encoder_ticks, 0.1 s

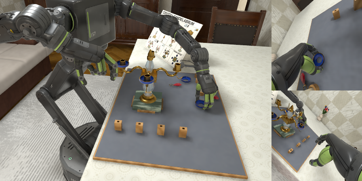R joints 72 102 -55 119 118 -58 -22, 373 -362 299, 14 11 -98, 77 61 18, 70, tips 15 4 124, 24 89 125, 6 89 125, -10 40 66, -21 39 60. L joints 71 24 -85 65 75 -43 0, 619 69 26, 0 0 -100, -75 67 0, 50, tips 15 -15 124, 24 -80 125, 6 -78 125, -10 -40 60, -21 -40 54. Torso joints 391. Base. Camera 739 -794 616, -41 74 -54, 87 49 1
2865,3205,1420,3398,3387,1383,1802,70,15,4,124,24,89,125,6,89,125,-10,40,66,-21,39,60,2852,2315,1076,2782,2906,1563,2047,50,15,-15,124,24,-80,125,6,-78,125,-10,-40,60,-21,-40,54,391,0,0,2048

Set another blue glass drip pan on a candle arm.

2865,3205,1420,3398,3387,1382,1802,70,15,4,124,24,89,125,6,89,125,-10,40,66,-21,39,60,2853,2315,1076,2782,2907,1562,2047,35,15,-29,122,23,-72,124,6,-70,123,-10,-41,57,-21,-40,53,391,0,0,2048
